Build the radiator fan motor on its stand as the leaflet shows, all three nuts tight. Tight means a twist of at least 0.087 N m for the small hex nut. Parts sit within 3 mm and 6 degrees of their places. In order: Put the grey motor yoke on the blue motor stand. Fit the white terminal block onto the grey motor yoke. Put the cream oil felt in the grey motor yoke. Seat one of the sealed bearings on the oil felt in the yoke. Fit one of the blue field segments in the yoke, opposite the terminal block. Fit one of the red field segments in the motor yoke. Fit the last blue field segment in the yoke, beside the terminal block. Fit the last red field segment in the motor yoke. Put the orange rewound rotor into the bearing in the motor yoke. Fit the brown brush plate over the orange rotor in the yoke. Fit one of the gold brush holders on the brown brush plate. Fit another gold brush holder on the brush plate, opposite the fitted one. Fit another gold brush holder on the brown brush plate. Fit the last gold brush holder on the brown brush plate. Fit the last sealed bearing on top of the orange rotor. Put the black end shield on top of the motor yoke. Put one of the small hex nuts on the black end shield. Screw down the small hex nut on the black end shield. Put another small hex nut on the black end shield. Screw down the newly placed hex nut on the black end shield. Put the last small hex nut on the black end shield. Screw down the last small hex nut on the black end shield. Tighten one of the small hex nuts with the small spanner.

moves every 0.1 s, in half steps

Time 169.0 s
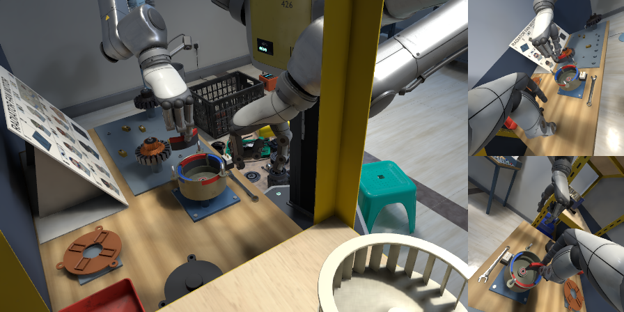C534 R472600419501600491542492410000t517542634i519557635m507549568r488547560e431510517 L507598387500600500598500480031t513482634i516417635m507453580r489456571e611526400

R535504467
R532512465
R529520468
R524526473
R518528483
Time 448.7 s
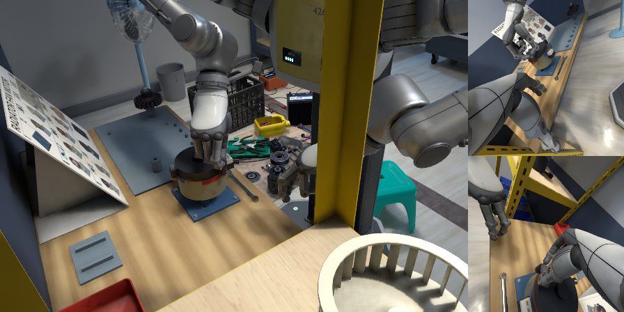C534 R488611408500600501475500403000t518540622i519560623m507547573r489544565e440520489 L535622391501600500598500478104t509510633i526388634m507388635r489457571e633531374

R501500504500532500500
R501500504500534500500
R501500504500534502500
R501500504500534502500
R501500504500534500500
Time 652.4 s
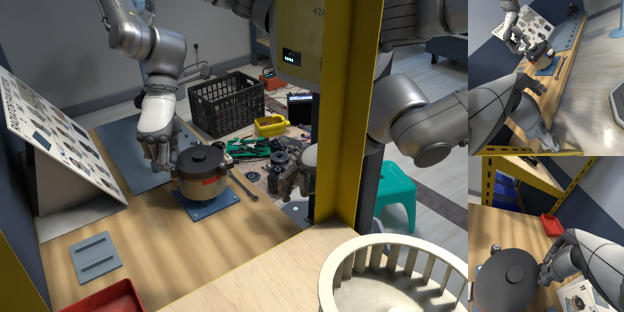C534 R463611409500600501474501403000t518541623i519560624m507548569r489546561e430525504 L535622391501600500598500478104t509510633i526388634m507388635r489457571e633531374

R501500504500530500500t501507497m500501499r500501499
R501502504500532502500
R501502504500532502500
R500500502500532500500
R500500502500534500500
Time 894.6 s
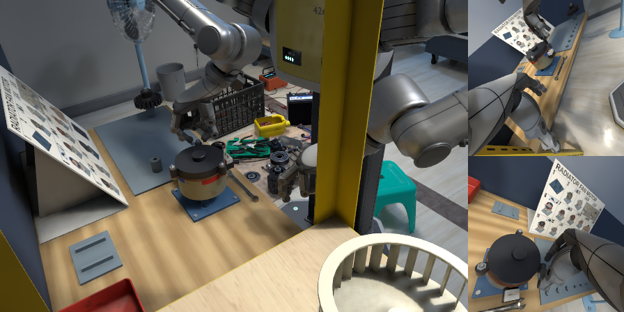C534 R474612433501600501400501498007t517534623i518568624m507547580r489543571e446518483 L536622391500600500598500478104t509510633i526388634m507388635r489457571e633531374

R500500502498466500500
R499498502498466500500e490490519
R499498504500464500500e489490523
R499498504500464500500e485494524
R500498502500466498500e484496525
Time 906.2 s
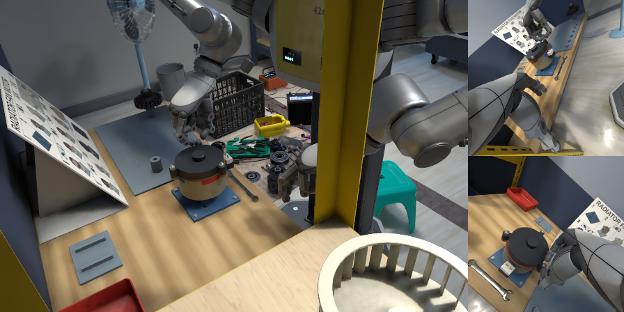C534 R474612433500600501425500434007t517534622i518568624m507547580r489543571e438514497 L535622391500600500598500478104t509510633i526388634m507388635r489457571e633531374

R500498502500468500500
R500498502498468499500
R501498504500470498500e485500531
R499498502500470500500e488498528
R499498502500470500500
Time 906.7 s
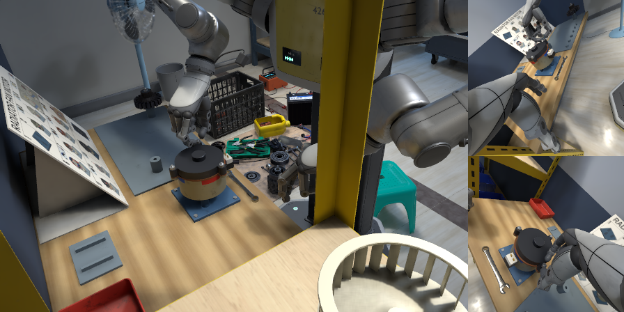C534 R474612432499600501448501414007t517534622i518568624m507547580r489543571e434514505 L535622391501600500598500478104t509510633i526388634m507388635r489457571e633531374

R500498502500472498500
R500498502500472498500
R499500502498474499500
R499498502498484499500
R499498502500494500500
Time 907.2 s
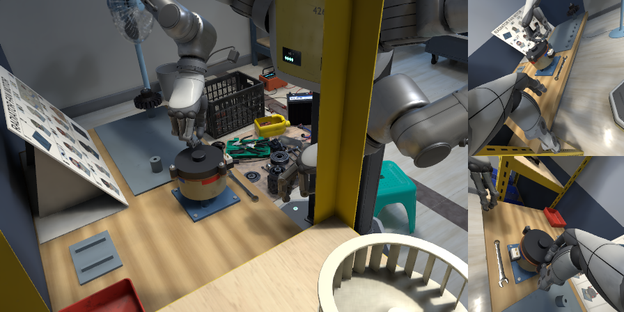C534 R474612432500600501470500405007t517534622i518568624m507547580r489543571e431515512 L535622391501600500598500478104t509510633i526388634m507388635r489457571e633531374

R500498502500498500500
hold
hold
Rt501504500i501496500
R501500504
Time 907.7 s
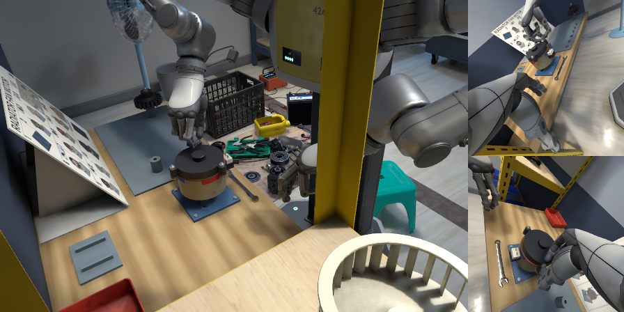C534 R474612432500600501471501404004t517536622i519566624m507547580r489543571e431515512 L536622391501600500598500478104t509510633i526388634m507388635r489457571e633531374

Rt501504500i501495500
Rt501504500i500495500
Rt501504500i500495500
Rt501504500i500495500
Rt500499500i501495500
Rt500502499i500497498
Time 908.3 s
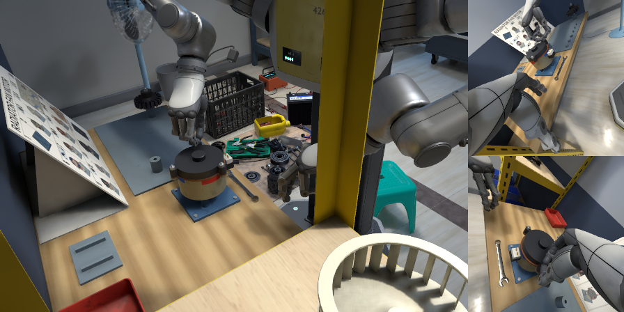C534 R474612432500600501471501404000t518540622i519560625m507547580r489543571e431515512 L536622391500600500598500478104t509510633i526388634m507388635r489457571e633531374

Rt501505498i501496497m500500497r500500497
Rt500505498
Rt501506498i501496498m500500496r500500497
Ri501495498m500500497r500500497
Rm500500497r500500497
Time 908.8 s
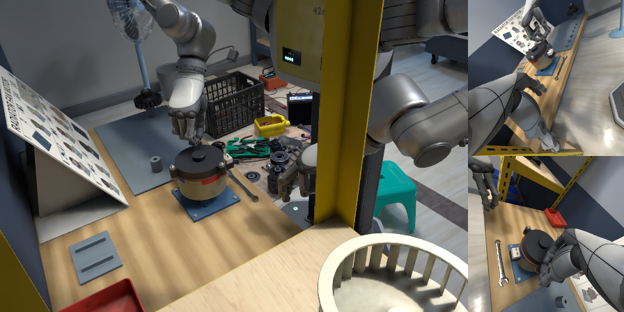C534 R474612432500600501470501404000t518540622i520560624m507547575r489543567e431515512 L536622391501600500598500478104t509510633i526388634m507388635r489457571e633531374

Rm500500497r500500497
Rm500500497r500501497
hold
Rm500500497r500501497
R500498502500510500500
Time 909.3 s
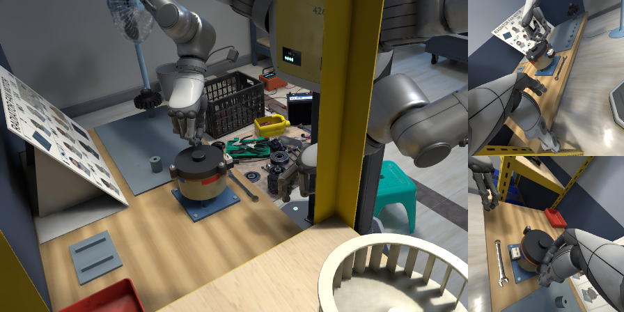C534 R474612432500600501469501405000t518540622i520560624m507547571r489545563e431515512 L535622391501600500598500478104t509510633i526388634m507388635r489457571e633531374

R500498502500520500500t501506498m500500497r500501498
R500500502500526500500
R501500504500528500500m500501498r500501499
R501500504500530500500e515496467
R500500502500530500500e516496465
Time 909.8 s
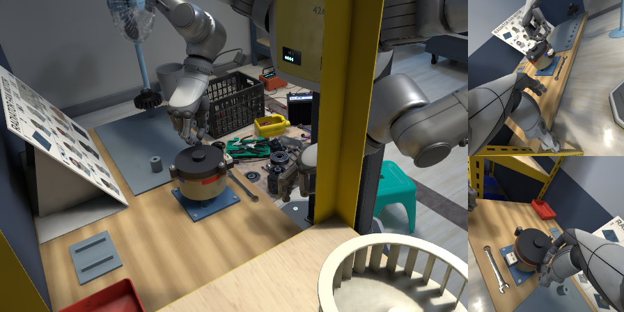C534 R474612432500600501446501416000t518540622i520560624m507548568r489546561e433515506 L535622391501600500598500478104t509510633i526388634m507388635r489457571e633531374

R500500502500532500500e516500465
R501500504500532500500e516502467
R501500504500532502500
R501500504500534502500
R501500504500534500500
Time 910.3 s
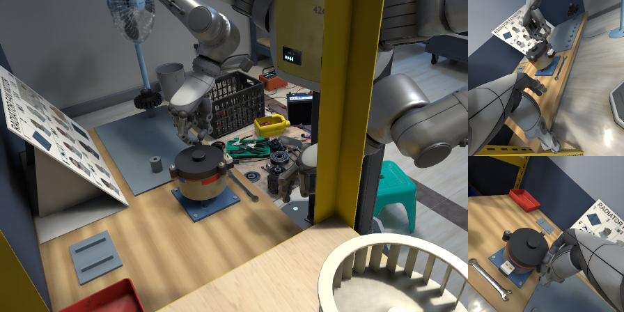C534 R474612432500600501423501436000t518540622i520560624m507548568r489546561e438514498 L536622391501600500598500478104t509510633i526388634m507388635r489457571e633531374

R500500502500534500500
R500500502500534500500
R500500502500534500500
R500500502500534500500
R501500504500534500500
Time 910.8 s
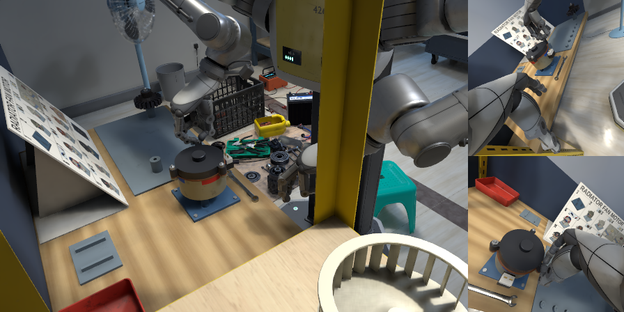C534 R474612433501600501407501465000t518540622i520560624m507548568r489546561e442515490 L536622391501600500598500478104t509510633i526388634m507388635r489457571e633531374

R500500502500536500500
R500500502500536502500
R500500502500534502500
R500500502500534500500e515506478
R500500502500536500500
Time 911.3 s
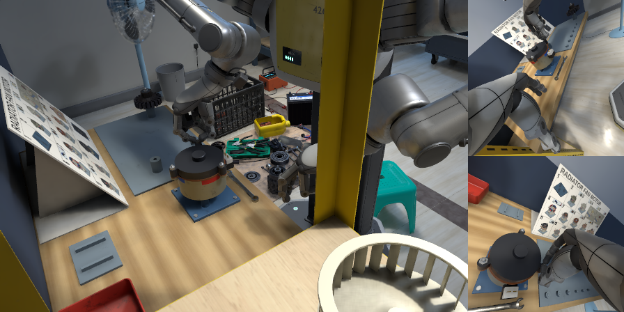C534 R474612433500600501400500498000t518540622i520560624m507548568r489546561e446517484 L536622391501600500598500478104t509510633i526388634m507388635r489457571e633531374

R500500502500536500500
R500500502500534500500
R500500502500534500500
R500500502500534500500
R500500502500532500500
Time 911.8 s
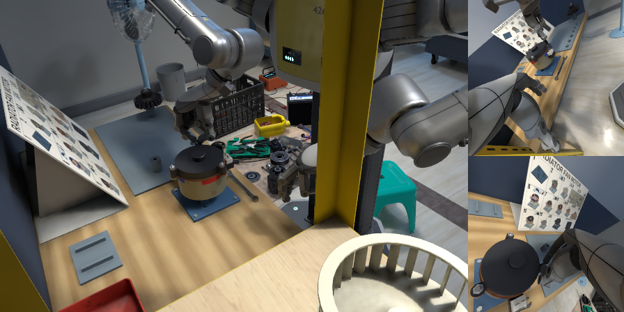C534 R474612433500600501405500530000t518541622i520560624m507548568r489546561e448520479 L536622391501600500598500478104t509510633i526388634m507388635r489457571e633531374

R500500502500532500500
R500500502500532500500
R500500502500530500500
R500500502500530500500
R500500502498530499500
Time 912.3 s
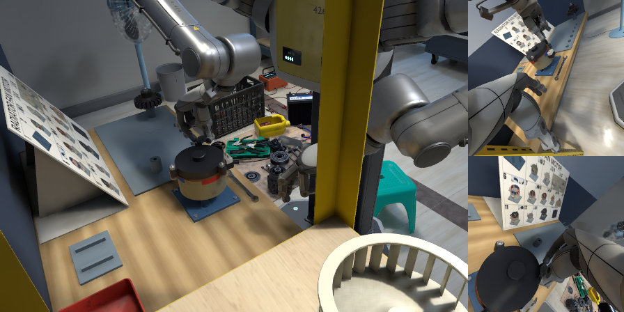C534 R474612433501600501418500557000t518541622i520560624m507548568r489546561e449523476 L536622391501600500598500478104t509510633i526388634m507388635r489457571e633531374

R500500502498530500500
R500500502500528500500
R500500502500526500500
R500500502500516500500
R500500502500506500500
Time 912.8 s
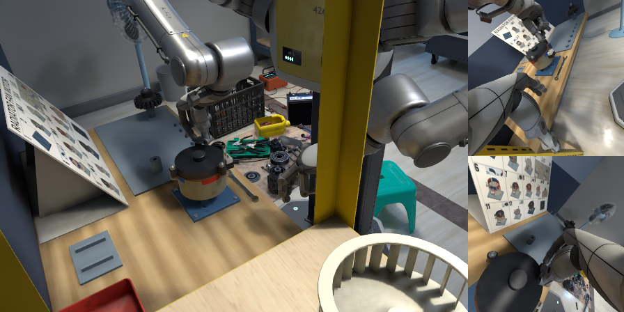C534 R474612433501600500432500573000t518541622i520560624m507548568r489546561e449526475 L536622391501600500598500478104t509510633i526388634m507388635r489457571e633531374

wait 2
Rt501504499i500497499
Rt500501500i500499500
Rt500499500i500501500
hold
Rt500498500i500502500
Rt500498500
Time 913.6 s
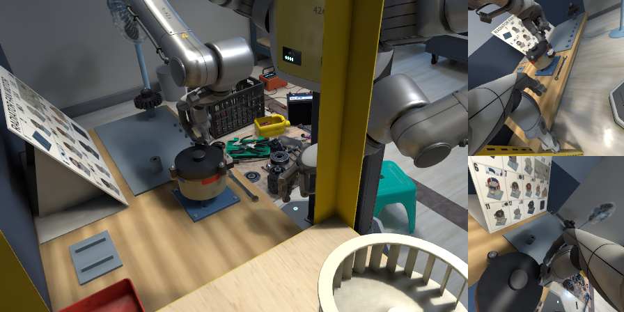C534 R474612433501600500432500573000t518540622i520562624m507548568r489546561e449526475 L536622391501600500598500478104t509510633i526388634m507388635r489457571e633531374

Rt499495500i499505500
Rt499495500i499506500m500499505r500499504
Ri499504500m500499506r500499506
Rm500501508r500499506
R499498502500496500500m500500507r500499506
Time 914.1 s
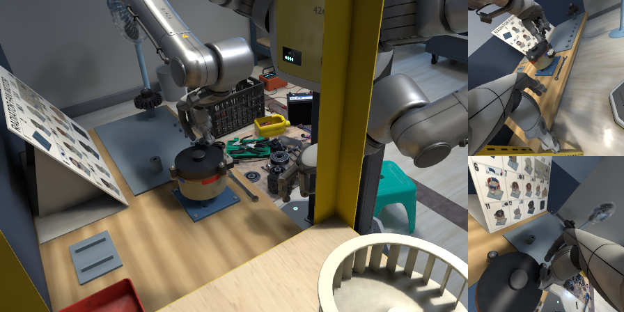C534 R474612433501600500432500573007t517535622i519567624m507547574r489545566e449526475 L536622391501600500598500478104t509510633i526388634m507388635r489457571e633531374

R499498502500486500500m500500506r500499505
R501498504500476500500m500500502
R501498504500472500500m500500502
R501498504500470500500e503486505
R499498502498470500500e503486505
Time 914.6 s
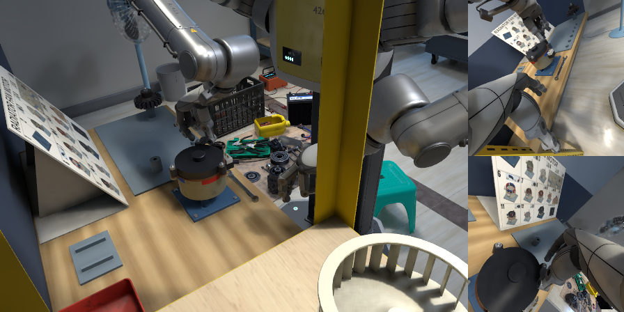C534 R474612433501600501418500557007t517534622i519567624m507547580r489544571e449523476 L536622391501600500598500478104t509510633i526388634m507388635r489457571e633531374

R499498502498470500500e500490506
R501498504500470500500e498490507
R501498504500468500500
R500498502500468500500
R500498502500468500500
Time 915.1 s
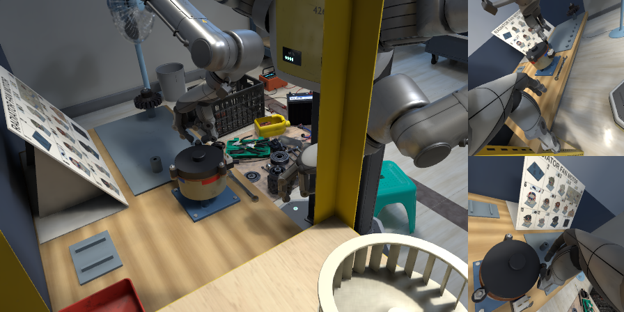C534 R474612433500600501405500530007t517534622i519567624m507547580r489544571e449520478 L536622391501600500598500478104t509510633i526388634m507388635r489457571e633531374

R499498504500468500500
R499498504500466500500
R499498504500466500500
R499498504498466499500
R501498504498466499500
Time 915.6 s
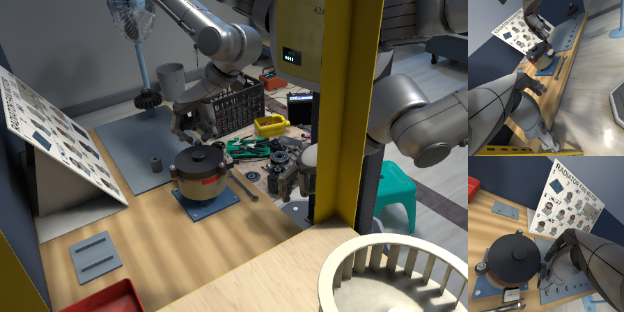C534 R474612433501600501400501498007t517534622i519567624m507547580r489544571e446518483 L536622391500600500598500478104t509510633i526388634m507388635r489457571e633531374

R501498504500466500500
R499498502500464500500
R499498502500464500500
R499498504500466500500
R501500504498466500500
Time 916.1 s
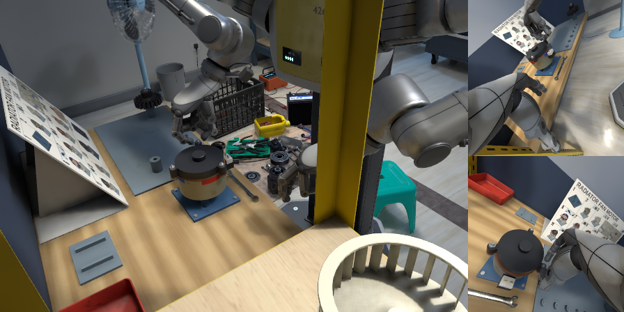C534 R474612433500600501406501465007t517534622i519567624m507547580r489544571e442516489 L536622391500600500598500478104t509510633i526388634m507388635r489457571e633531374

R500500502498466500500e486494526
R500498502500466500500e486494528
R499496502500466500500e483498529
R499498502500466498500e479500530
R499498504500466498500
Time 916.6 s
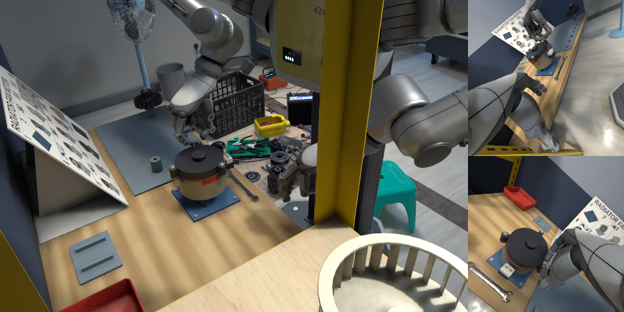C534 R474612432500600502423501436007t517534622i519567624m507547580r489544571e438514496 L536622391500600500598500478104t509510633i526388634m507388635r489457571e633531374

R499498502498468500500
R500498502498468500500
R501498504500468498500
R500498502500470498500
R500500502500470498500
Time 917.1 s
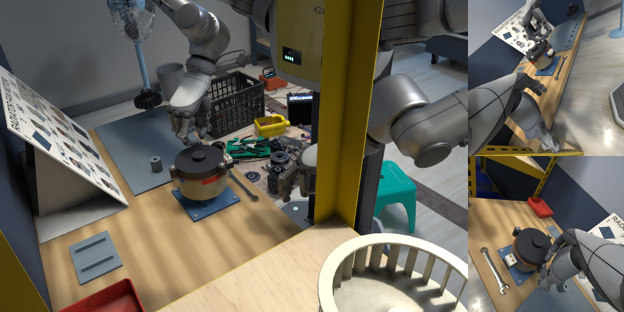C534 R474612432499600501446501416007t517534622i519567624m507547580r489544571e434515505 L536622391500600500598500478104t509510633i526388634m507388635r489457571e633531374

R500498502500472498500
R500498502498472500500
R500498502498472500500
R501500504500478498500
R499500504500490498500
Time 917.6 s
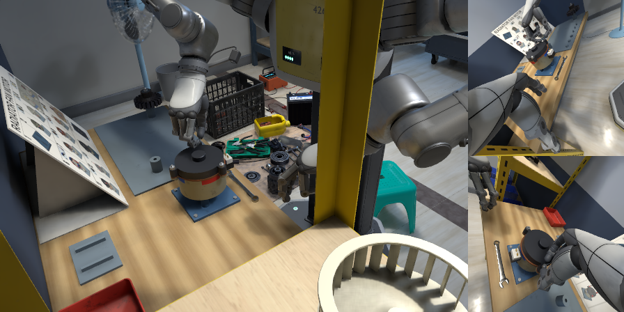C534 R475612432499600501469501405007t517534622i519567624m507547580r489544571e431516511 L536622391500600500598500478104t509510633i526388634m507388635r489457571e633531374

hold
R500498502
R500498502500500500500
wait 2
Rt500503500i500497500
Rt501505500i500495500
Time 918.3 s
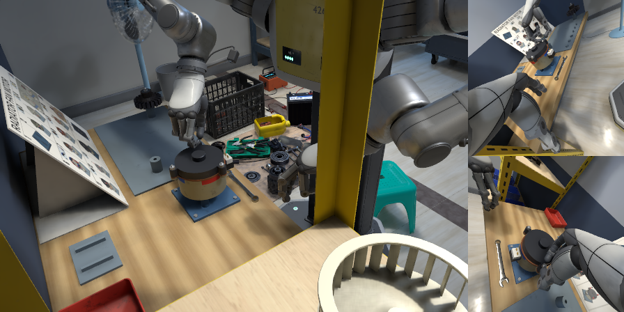C534 R475612432500600501470501405005t517536622i519566624m507547580r489544571e430516512 L536622391501600500598500478104t509510633i526388634m507388635r489457571e633531374

Ri501495500
Rt501505500i501494500
Rt501505500i501494500
Rt501505500i500494500
Rt500502500i500498499
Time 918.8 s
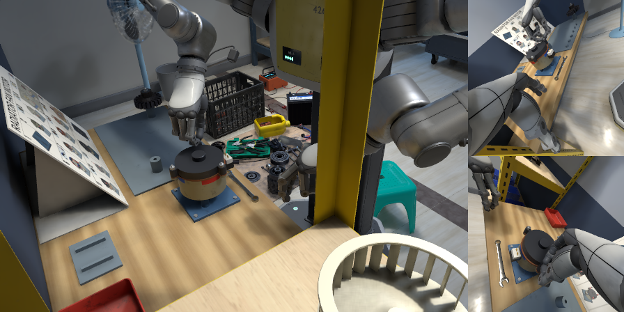C534 R475612432500600501470501405000t518541623i519560625m507547580r489544571e430516512 L536622391500600500598500478104t509510633i526388634m507388635r489457571e633531374

Rt500504498i500496497m500500498r500500499
Rt500505497i501495496m500500496r500500497
Rt501506498i501494497
Rm500500497r500500497
Rt500508498i501493497m500500497r500500497
Rt500507498m500500497r500500497
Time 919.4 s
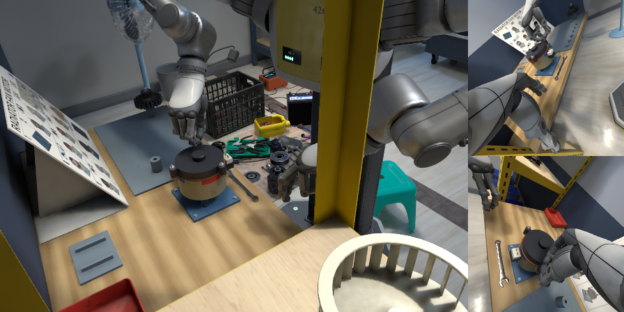C534 R475612432500600501470501405000t518541623i519560624m507547575r489544566e430516512 L536622391501600500598500478104t509510633i526388634m507388635r489457571e633531374

hold
Rm500500497r500501497
R500500502500504500500
R500500502500514500500t500507498m500500497r500501497
R499500504500524500500t500507498m500500497r500501497e511496479
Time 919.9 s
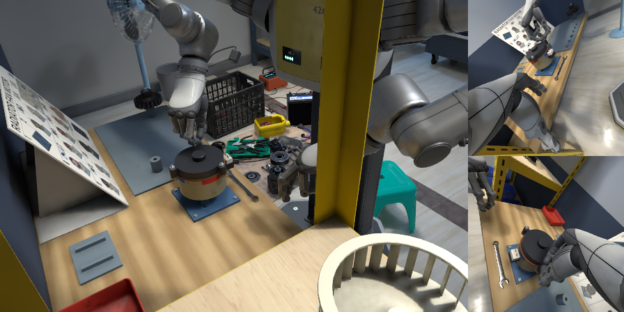C534 R475612432500600501463501407000t518540623i519560624m507547570r489545562e431516511 L535622391501600500598500478104t509510633i526388634m507388635r489457571e633531374

R499502504500528500500
R501502504500528500500t500507497m500501498r500501498
R501502504500530500500
R501502504500532500500
R501502504500532502500
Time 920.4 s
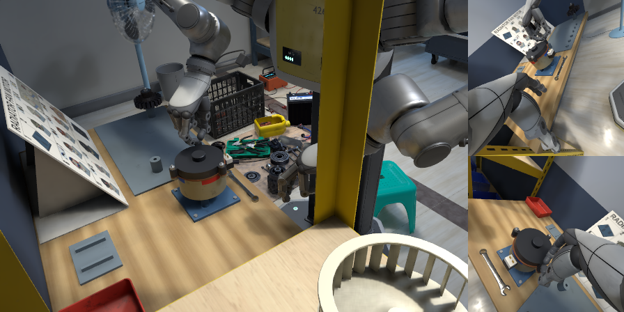C534 R474612432501600501439501421000t518541622i519560624m507548568r489546560e434515504 L535622391501600500598500478104t509510633i526388634m507388635r489457571e633531374

R501500504500532502500
R501500504500532500500
R501500504500534500500
R501500504500534500500t500507498r500501500
R501500504500534500500t500507498
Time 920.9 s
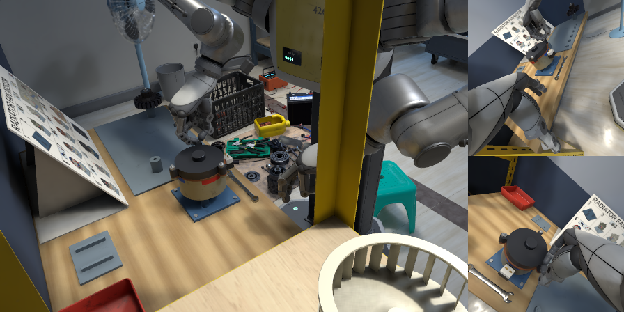C534 R474612432501600501417501444000t518541623i519560624m507548568r489547560e438515496 L536622391501600500598500478104t509510633i526388634m507388635r489457571e633531374

R501500504500534500500t500507498
R501502504500534502500t500507497e521502468
R499502504500534502500t500507497e521502468
R499500504500536500500t500507498
R501502504500536500500t500507498
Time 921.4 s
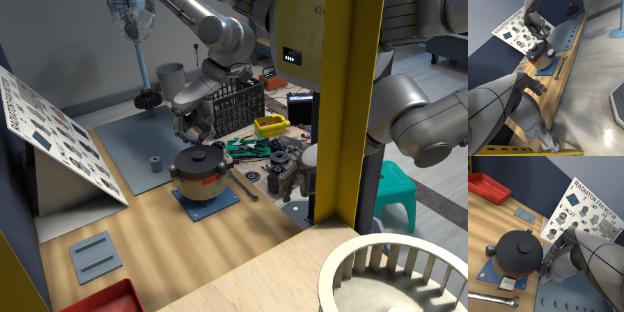C534 R474612433501600500403501475000t518541623i519560624m507548568r489547560e443516488 L536622391500600500598500478104t509510633i526388634m507388635r489457571e633531374

R501502504500536500500t500507498
R501500504500534500500t500507498
R500500502500534500500t500507497
R501502504500536500500t500507497
R501500504500534500500t500507497
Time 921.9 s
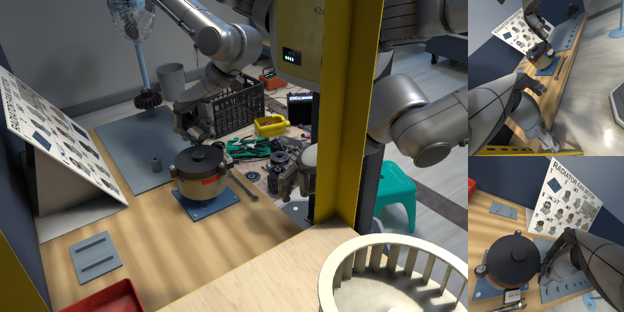C534 R474612433500600500400500508000t518541623i519560624m507548568r489547560e446518482 L536622391501600500598500478104t509510633i526388634m507388635r489457571e633531374

R500500502500534500500t500507498
R500502502500534500500t499507498
R500502502500534500500t499507497
R500502502500532500500t499507497
R500502502500532500500t499507497
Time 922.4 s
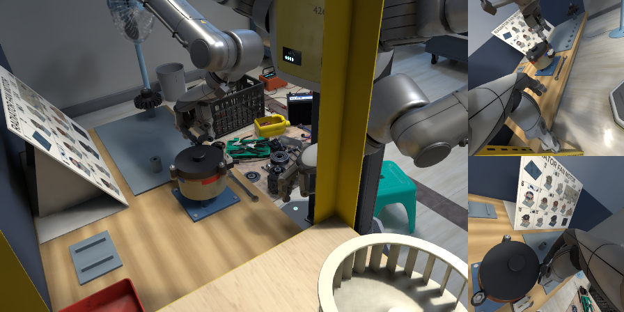C534 R474612433500600500408500539000t518541623i519560624m507548568r489547560e448522478 L536622391501600500598500478104t509510633i526388634m507388635r489457571e633531374

R500502502500532500500t499507498
R500502502500530498500t499507497
R500502502500530498500t499507497
R500502502500530500500t499507497e504510491
R500502502500528500500t499507497
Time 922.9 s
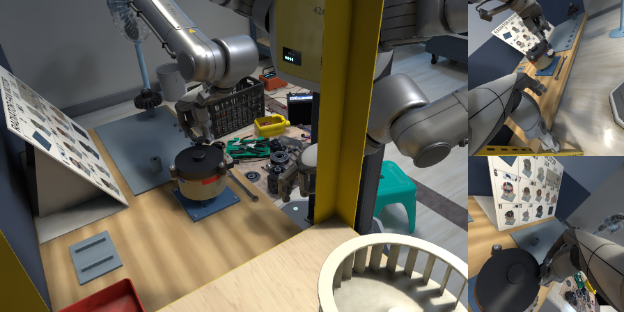C534 R474612433501600501423500564000t518541622i519560624m507548568r489547560e449525476 L535622391501600500598500478104t509510633i526388634m507388635r489457571e633531374

R500502502500528500500t499507497
R500502502498522500500t499507498e507498494
R500500502498512500500t499507497e509492496
Rt499507497
R500502500500500498500t499507497
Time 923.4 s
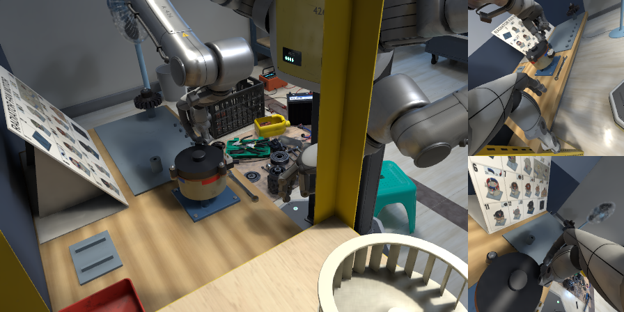C534 R474612433500600500432500574000t518541622i519560624m507548568r489547560e450524475 L536622391501600500598500478104t509510633i526388634m507388635r489457571e633531374

Rt499507497
Rt499507498
R500498502500500500500t499507498
Rt499507498
Rt499507497
Rt499507497
Rt499507497
Rt499507497
Rt499507497
Rt499507497
Rt499506498i501494498
Rt500502499i501498499
Rt500499500i500501500
hold
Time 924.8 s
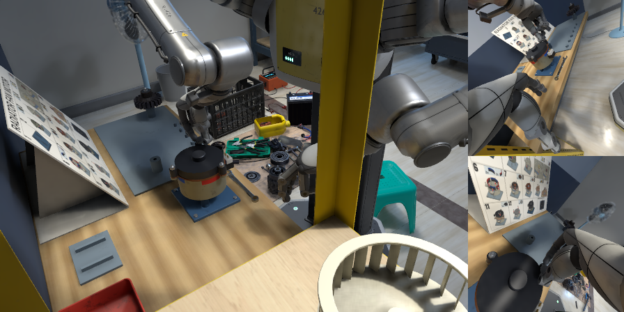C534 R474612433501600500432500574000t518541623i519561624m507548568r489547560e450524475 L536622391501600500598500478104t509510633i526388634m507388635r489457571e633531374

Rt500498500
Ri500502500
Rt499497500i499503500
Rt499494500i499507500m500499503r500499503
Rt499495500i499505500m500499506r500499505
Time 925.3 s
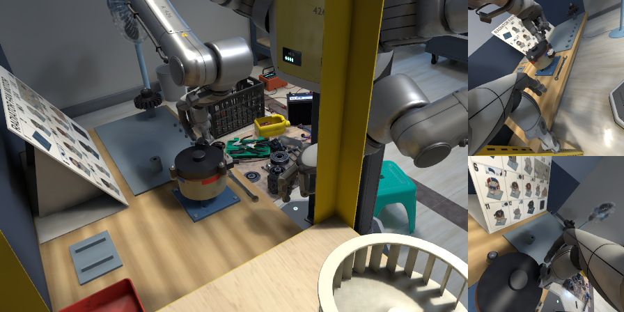C534 R474612433501600500432500574005t517536623i518566624m507548570r489546561e450524475 L536622391501600500598500478104t509510633i526388634m507388635r489457571e633531374

Rm500500506r500499506
Rm500500507r500499506
R499500504500490500500m499500506r500499505
R499500504500478500500m500500502r500498504
R500500502500472500500m500500502r500498503
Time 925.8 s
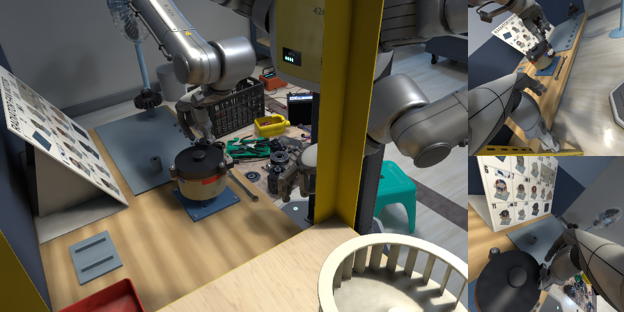C534 R474612433501600501425500566008t517534623i518568624m507547578r489544570e450524476 L535622391501600500598500478104t509510633i526388634m507388635r489457571e633531374

R500498502500470500500m500500502r500499502
R500496502498470500500
R501496504498470500500
R499498504500470500500
R499498502500470500500
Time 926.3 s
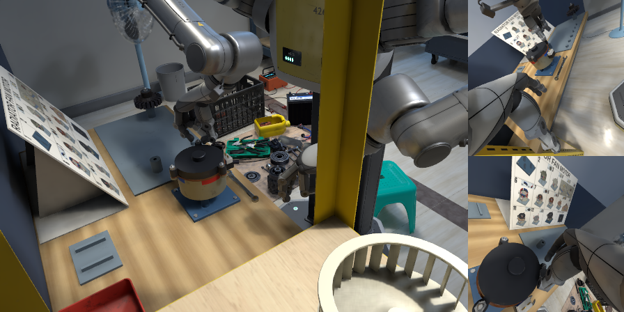C534 R474612433501600501409500542008t517534623i518568624m507547580r489543571e449521477 L536622391500600500598500478104t509510633i526388634m507388635r489457571e633531374

R500498502500468500500
R501498504500466500500
R499498504498466500500
R499498504498468500500
R501498504500468500500
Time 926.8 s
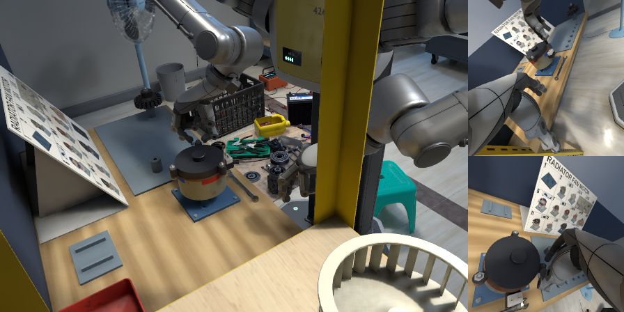C534 R474612433501600501401501511008t517534623i518568624m507547580r489543571e448518481 L536622391501600500598500478104t509510633i526388634m507388635r489457571e633531374

R500498502500466500500
R500498502500464500500
R499498502500464500500
R499500504498466500500e491490521
R501500504498466499500e491490521
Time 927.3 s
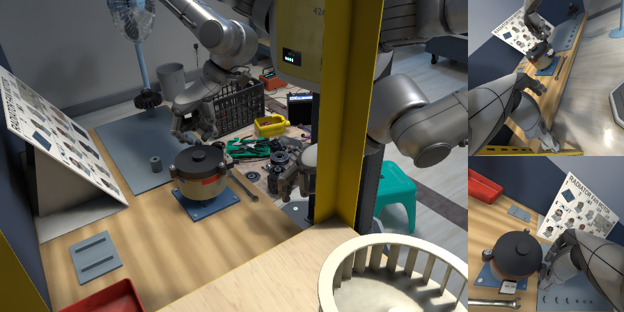C534 R474612433500600501403500477008t517534623i518568624m507547580r489544571e445516486 L535622391501600500598500478104t509510633i526388634m507388635r489457571e633531374

R501498504500466498500
R500498502500466500500
R500500502500466500500
R501500504500466500500
R499498504500466500500
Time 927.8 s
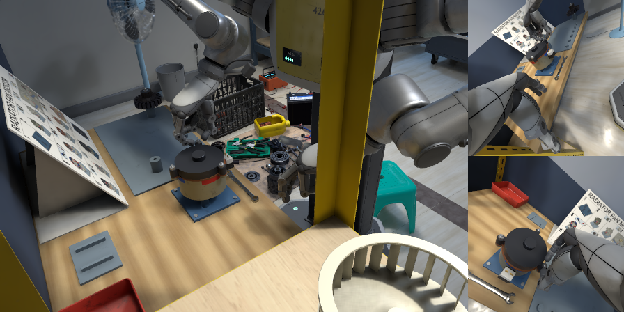C534 R474612432500600502416501446008t517534623i518568624m507547580r489544571e441514492 L536622391501600500598500478104t509510633i526388634m507388635r489457571e633531374

R499498504498466499500
R499498502498466499500
R500498502500468500500i500500499
R500498502500468500500
R500498502500468500500
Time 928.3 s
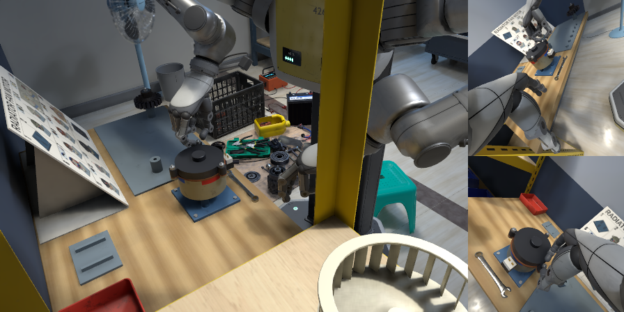C534 R475612432499600501437501423008t517534623i518568623m507547580r489543571e436514500 L536622391500600500598500478104t509510633i526388634m507388635r489457571e633531374

R501498504500470498500
R499498504498470499500
R499498504498470499500e486500528
R500498502500472500500e490500525
R500498502500472500500e489504523
